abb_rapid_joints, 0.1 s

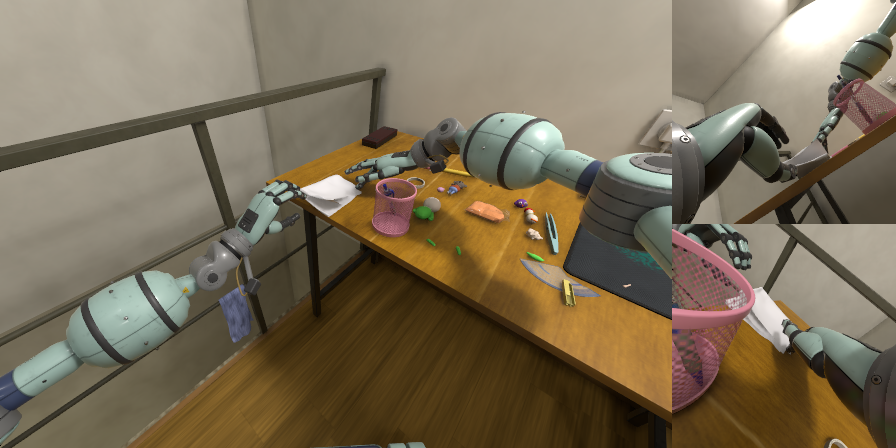R joints 91 28 -100 51 -47 49 125, 725 -146 739, 9 16 -98, 48 86 18, 12, tips 55 104 74, 19 109 123, 4 153 102, -18 145 97. L joints 39 41 -55 102 -102 -16 151, 620 61 779, 73 -60 -33, -21 26 -94, 35, tips 15 -22 125, 21 -72 126, 4 -72 125, -12 -73 122. Torso joints 162. Camera 131 -4 1119, 78 -3 -63, -4 -100 0
T_ROB_R: MoveAbsJ [91.2,28.3,-99.9,51.4,-46.5,48.8,125.3], vmax, fine, tool0;
T_ROB_R: g_MoveTo 12.2;
T_ROB_R: Set_thumb [55.4,103.9,74.1];
T_ROB_R: Set_index [19.2,108.8,122.8];
T_ROB_R: Set_middle [4.0,153.4,101.7];
T_ROB_R: Set_ring [-17.8,144.7,97.0];
T_ROB_L: MoveAbsJ [39.0,40.9,-55.2,102.4,-102.2,-15.9,150.8], vmax, fine, tool0;
T_ROB_L: g_MoveTo 35.2;
T_ROB_L: Set_thumb [15.2,-21.7,124.7];
T_ROB_L: Set_index [20.9,-72.1,125.7];
T_ROB_L: Set_middle [4.2,-71.8,125.4];
T_ROB_L: Set_ring [-12.3,-72.6,121.7];
Set_torso [162.0];

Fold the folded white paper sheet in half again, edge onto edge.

T_ROB_R: MoveAbsJ [91.2,28.1,-100.1,51.2,-46.7,48.9,125.4], vmax, fine, tool0;
T_ROB_R: g_MoveTo 12.3;
T_ROB_R: Set_thumb [56.1,103.6,74.0];
T_ROB_R: Set_index [14.3,109.5,122.1];
T_ROB_R: Set_middle [4.0,153.0,102.0];
T_ROB_R: Set_ring [-17.9,144.7,97.0];
T_ROB_L: MoveAbsJ [43.7,41.8,-60.5,99.1,-110.2,-19.0,160.4], vmax, fine, tool0;
T_ROB_L: g_MoveTo 30.8;
T_ROB_L: Set_thumb [15.2,-25.7,123.8];
T_ROB_L: Set_index [20.9,-67.1,124.7];
T_ROB_L: Set_middle [4.2,-68.8,124.4];
T_ROB_L: Set_ring [-12.4,-70.8,121.7];
